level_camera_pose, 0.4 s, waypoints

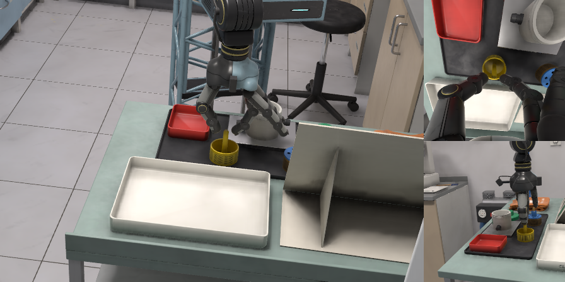R 99 822 1367, 0 100 1, 100 0 -1, 23, tips 0 -25 176, 30 121 161, 0 21 178, -30 124 157. Camera 920, 4 54 84, 100 -8 0
R525705592500600501600500499023t500500500i500500500m500500500r500500500

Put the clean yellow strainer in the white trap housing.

R525709592500600500600500499007t500507500i500505496m500490499r500499501
